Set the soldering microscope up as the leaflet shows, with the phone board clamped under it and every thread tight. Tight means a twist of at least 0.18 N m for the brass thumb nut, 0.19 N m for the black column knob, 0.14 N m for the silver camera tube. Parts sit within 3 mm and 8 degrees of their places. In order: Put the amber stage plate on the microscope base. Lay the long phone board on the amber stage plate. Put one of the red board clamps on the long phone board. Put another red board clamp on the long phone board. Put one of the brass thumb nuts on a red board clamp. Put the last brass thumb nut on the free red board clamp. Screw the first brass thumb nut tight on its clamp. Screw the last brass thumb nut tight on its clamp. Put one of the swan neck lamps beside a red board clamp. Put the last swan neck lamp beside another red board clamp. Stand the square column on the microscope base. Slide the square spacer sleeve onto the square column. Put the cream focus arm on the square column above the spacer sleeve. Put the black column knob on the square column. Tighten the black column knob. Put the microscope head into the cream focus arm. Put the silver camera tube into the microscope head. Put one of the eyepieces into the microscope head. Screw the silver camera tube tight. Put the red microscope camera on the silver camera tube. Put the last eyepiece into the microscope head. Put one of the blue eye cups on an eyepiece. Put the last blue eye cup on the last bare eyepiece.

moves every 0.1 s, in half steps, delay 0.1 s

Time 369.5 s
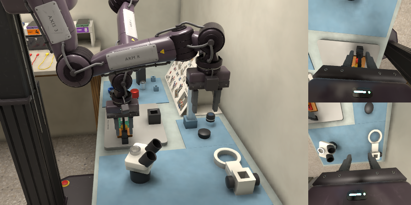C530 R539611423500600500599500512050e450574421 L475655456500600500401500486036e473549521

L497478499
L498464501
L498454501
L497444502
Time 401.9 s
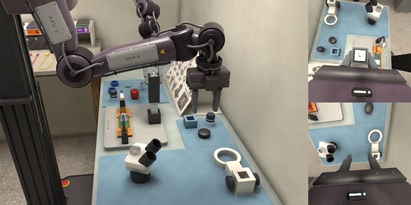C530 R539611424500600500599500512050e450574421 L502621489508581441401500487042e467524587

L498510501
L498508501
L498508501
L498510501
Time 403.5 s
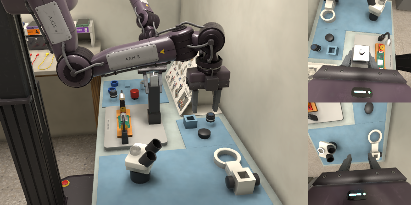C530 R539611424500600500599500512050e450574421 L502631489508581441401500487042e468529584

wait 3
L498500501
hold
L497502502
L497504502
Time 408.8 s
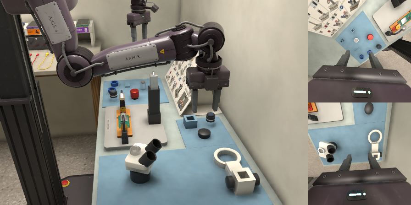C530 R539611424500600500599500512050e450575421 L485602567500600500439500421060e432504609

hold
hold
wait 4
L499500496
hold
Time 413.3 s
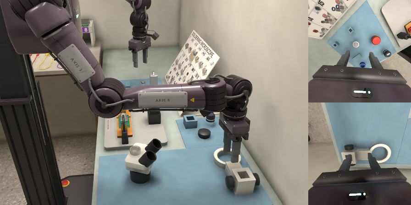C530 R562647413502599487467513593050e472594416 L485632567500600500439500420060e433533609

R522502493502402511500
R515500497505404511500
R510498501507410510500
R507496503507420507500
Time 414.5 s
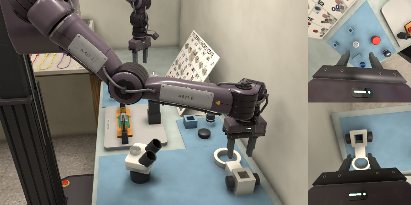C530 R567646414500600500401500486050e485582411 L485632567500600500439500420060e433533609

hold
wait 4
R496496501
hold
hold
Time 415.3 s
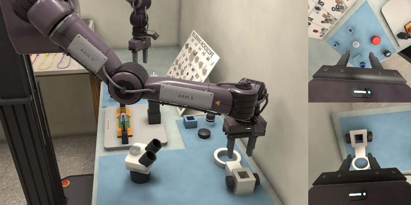C530 R567646414500600500401500487050e485582411 L485632567500600500439500420060e433533609

hold
Re510486493
R498498501e519474485
Re523466480
Re523464480
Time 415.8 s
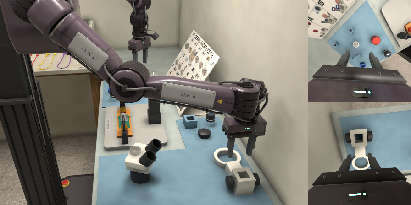C530 R567646415500600500401500487050e487578408 L485632567500600500439500420060e433533609

Re522466483
Re520466487
Re519466489
Re519468492
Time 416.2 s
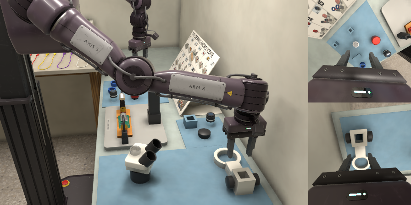C530 R567646414500600500401500487050e491571404 L486632567500600500439500420060e433533609

Re518470495
Re517470496
R497496499500500500500e516470499
Re516472502
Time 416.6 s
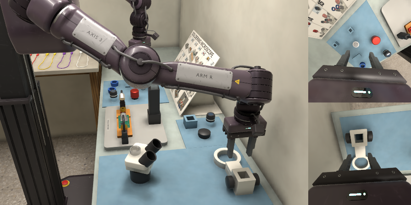C530 R567646414500600500401500487050e494566402 L485632567500600500439500420060e433533609

Re514474503
Re514474503
R496498498e514474503
Re513476506
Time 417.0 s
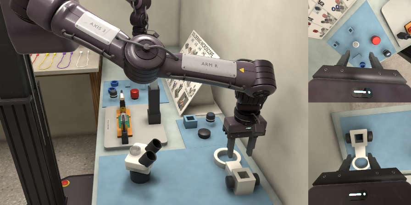C530 R567646414500600500401500487050e496561401 L485632567500600500439500420060e433533609

Re512476507
Re512476507
Re510478508
Re511478509
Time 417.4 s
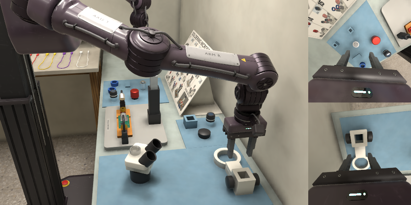C530 R567646414500600500401500487050e497556400 L485632567500600500439500420060e433533609

Re511478509
Re510478508
Re510478508
Re509478511
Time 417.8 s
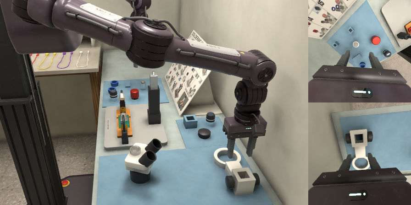C530 R567646414500600500401500487050e499550400 L485632567499600500439500420060e433533609

Re509478511
hold
hold
hold
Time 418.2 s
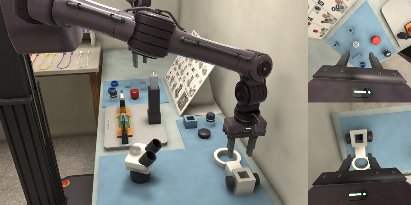C530 R567646414500600500401500487050e500547400 L485632567500600500439500420060e433533609

R494512499500500500512
R494524499
R494538499
R496546498
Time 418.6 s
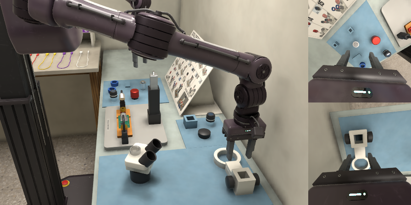C530 R567651414500600500401500487050e500550403 L485632567500600500439500420060e433533609

R493548497
R494544499
R493542497e499538563
R494538499e496540573
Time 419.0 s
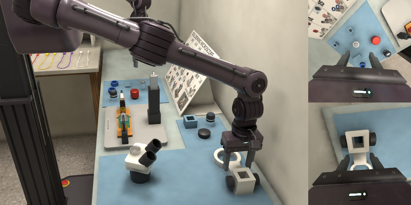C530 R566661414500600500401500487062e500558413 L485632567500600500439500420060e433533609

R497526499
R497514502
hold
R493500497
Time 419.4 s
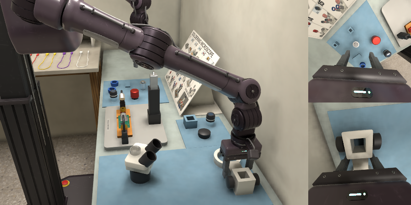C530 R567667414500600500401500487062e499563421 L485632567500600500439500420060e433533609

hold
hold
hold
hold
R492496498500500500463
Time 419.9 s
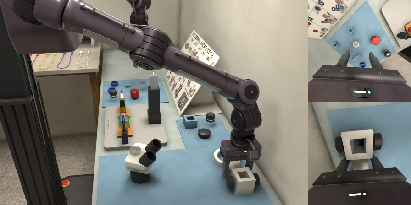C530 R567667414500600500401500487062e499563421 L485632567500600500439500420060e433533609

hold
hold
hold
hold
hold
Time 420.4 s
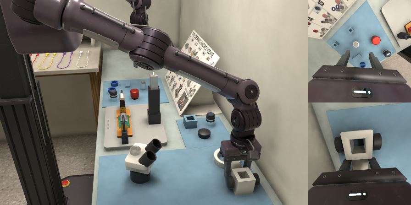C530 R567667414500600500401500487044e499563421 L485632567500600500439500420060e433533609

hold
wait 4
R493488500e504490485
R493476500
R493458497e510460443
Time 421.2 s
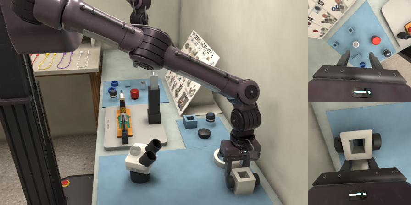C530 R566666414500600500401500487044e500560416 L486632567499600500439500420060e433533609

R492444498
R488430501
R486428507
R480426513502492499500
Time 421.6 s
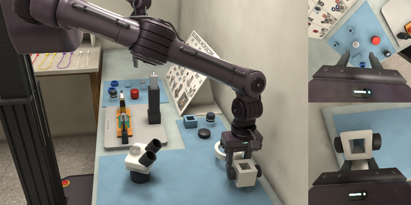C530 R565653414500600500401500487044e499550400 L485632567499600500439500420060e433533609

R470426523501482502500
R460424529501474502500
R451422538500468500500
R446420541500466500500e489454469
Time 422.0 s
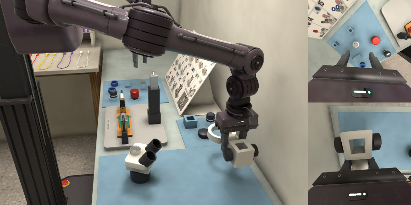C530 R559639419500600500404500472044e496540388 L486632567499600500439500420060e433533609

R447418543500466500500e494440480 Le504502499
R449420542500466500500e496430491
R449424539499466503500e496430498 Le504504499
R450428541501466502500e495438503
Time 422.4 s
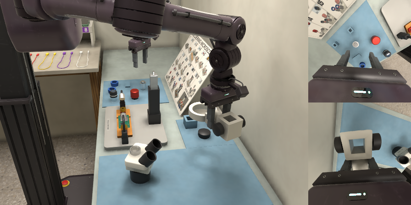C530 R547619430501600500417501445044e493525383 L486632567500600500439500420060e433532609

R446436541498466501500e493446504 Le502508499
R446444546500466500500
R444462552501464502500e504470517
R444476557501464502500
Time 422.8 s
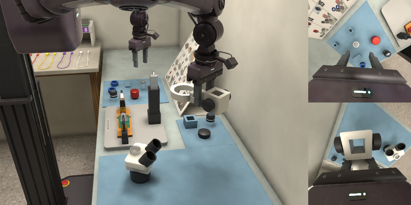C530 R535609440500600500434500425044e492516384 L485632567499600500439500420060e433534609

R445478561500466500500e510474529
R441482559500466500500e511466534
R439482556500466500500
R441480556500466500500
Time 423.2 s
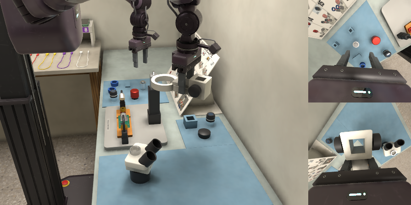C530 R522606453500600500457500410044e494510389 L486632567499600500439500420060e433533609

R443480555500466500500e512484540
R444480557500466500500
R444482559500466500500
R444484557502466499500
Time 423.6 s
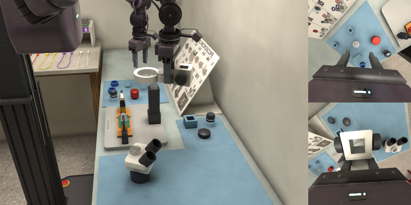C530 R512603465500600500479500402044e496507398 L486632567500600500439500420060e433534609

R445486551502468499500
R447490550500474500500e511488553
R451496549500480500500
R454500550500486500500
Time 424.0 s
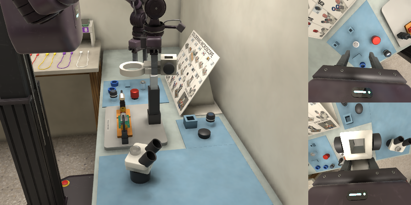C530 R499601478500600500503500400044e499505409 L485632567500600500439500420060e433534609

R455502547500488500500
R462502540502488499500
R471502532503492501500
R478500522501494502500
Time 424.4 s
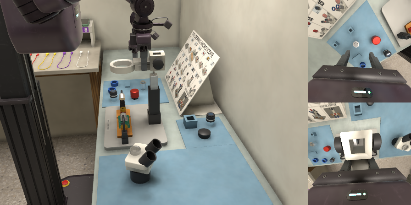C530 R491602487500600500511500401044e501506420 L485632567499600500439500420060e433534609

R486498512500496500500
R492498503
R497496499
hold
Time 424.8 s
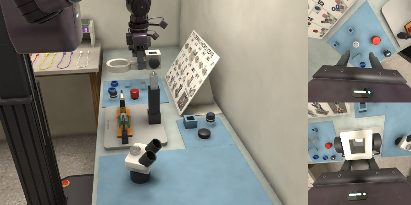C530 R489603490500600500513500401044e501507422 L485632567500600500439500420060e433534609

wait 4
R498496497
hold
hold
hold
R498498497
R498500497
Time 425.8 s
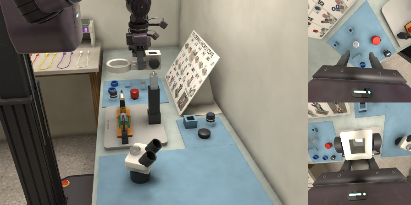C530 R489603490500600500513500401044e501507422 L485632567500600500439500420060e433534609

R501504497e499498506
R501508497
R501510497
R501512497
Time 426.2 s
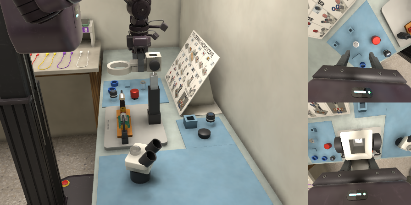C530 R490607490500600500513500401044e501507423 L485632567500600500439500420060e433534609

R499512496
R499512496
R499506496
R498502497
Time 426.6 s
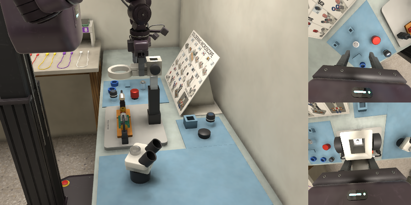C530 R490609489500600500513500401044e502509423 L485632567500600500439500420060e433534609

R498498497
hold
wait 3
R497496499
R498496501
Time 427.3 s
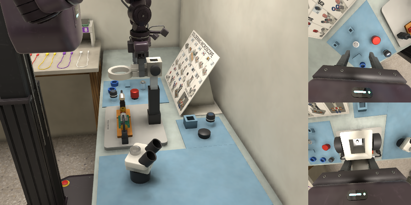C530 R490610489500600500513500401044e502510423 L485632567500600500439500420060e433534609

R498498501
hold
R499500498
R498502497
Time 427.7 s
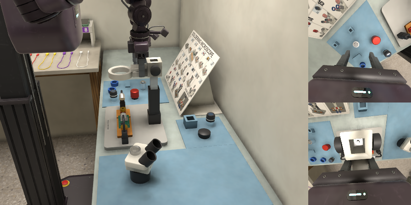C530 R490611490500600500513500401044e502510424 L485632567500600500439500420060e433534609

R498502497
R497500499
R497500499
R499502498
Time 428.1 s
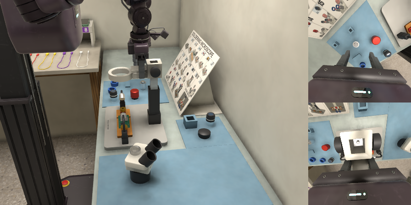C530 R490612490500600500513500401044e503511424 L485632567500600500439500420060e433534609

R499504498
R499506498
R499508498
R499508498
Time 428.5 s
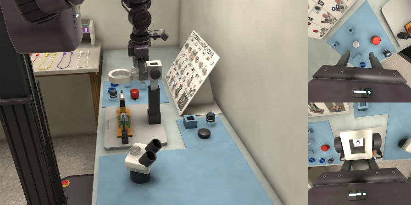C530 R490614490500600500513500401044e503512425 L485632567500600500439500420060e433534609

R496506498
R496506498
R499506498
R499506498
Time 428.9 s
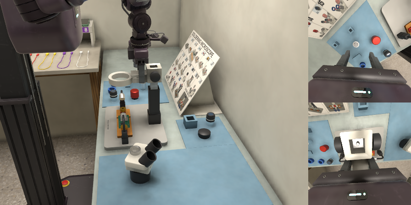C530 R490617490500600500513500401044e503514425 L485632567500600500439500420060e433534609

R496506498
R498506497
R498506497
R499506498
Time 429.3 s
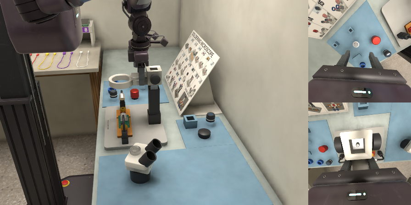C530 R490620490500600500513500401044e504515426 L485632567500600500439500420060e433534609

R499506498
R499506498
R499506498
R498506497
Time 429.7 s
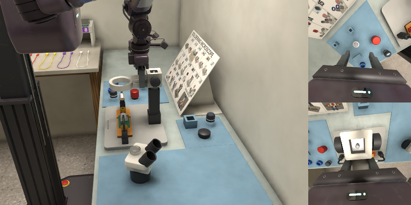C530 R490622490500600500513500401044e504517426 L485632567500600500439500420060e433534609

R498504497
R499504498
R499504498
R498502497
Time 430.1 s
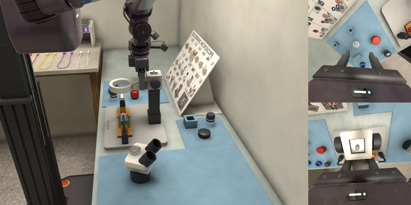C530 R490624490500600500513500401044e504518427 L485632567500600500439500420060e433534609

R499502498
R499502498
R497500499
R499502498
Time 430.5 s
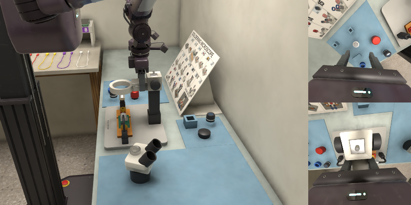C530 R490625490500600500513500401044e504519427 L485632567500600500439500420060e433534609

R499504498
R499496498500500500500
hold
hold
hold
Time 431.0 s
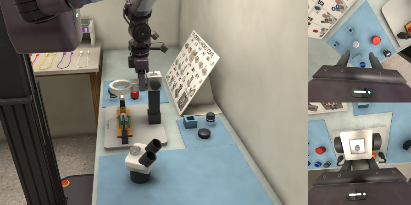C530 R490625490500600500513500401044e504519427 L486632567499600500439500420060e433534609

hold
hold
R499500498500500500516
hold
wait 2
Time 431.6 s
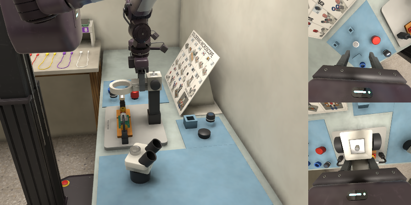C530 R490625490500600500513500401057e504519427 L485632567500600500439500420060e433534609

hold
R496498498
hold
hold
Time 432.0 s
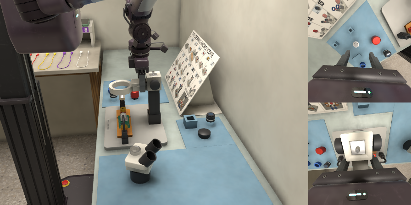C530 R490625490500600500513500401060e504519427 L485632567500600500439500420060e433534609

hold
R498488497
R498474497
R498460497
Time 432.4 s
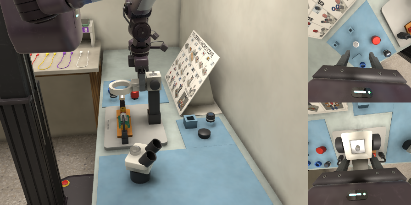C530 R490621490500600500513500401060e504517427 L485632567500600500439500420060e433534609

R496448498
R498436497
R502434496500500500504
R518448491500502500500
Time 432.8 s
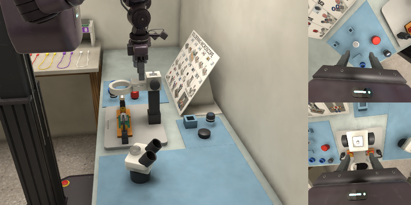C530 R491608489500600500513500401060e502510423 L485632567500600500439500420060e433534609

R535466481500504500500
R559488470500508500500
R576506463500510500500e497500463
R583514459500512500500
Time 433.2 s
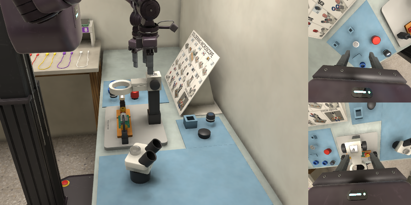C530 R502606484500600500507500400064e501508415 L485632567500600500439500420060e433534609

R586514459500512500500
R583514462500512500500
R579518464502512499500
R571536469502512499500e506518501
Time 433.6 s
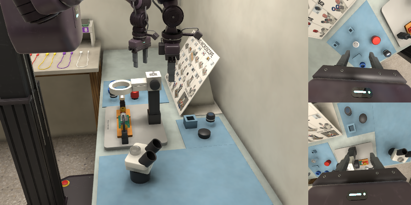C530 R524611475500600501497501400064e501511410 L485632567500600500439500420060e433534609

R560556479500510500500
R553570486499510498500
R550578488501510497500
R548580489502510499500
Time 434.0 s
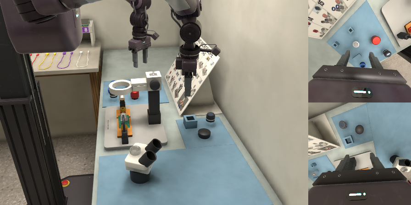C530 R535625472500600500490500401064e504519414 L485632567500600500439500420060e433534609

R545582489500510500500
R542580491501508497500
R538576492501508497500
R533566492502508499500
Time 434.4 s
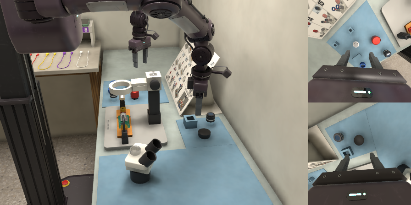C530 R545643470500600500483500401064e505532421 L485632567500600500439500420060e433534609

R528554495502508499500
R521536498
R512522499499502498500e496532519
hold
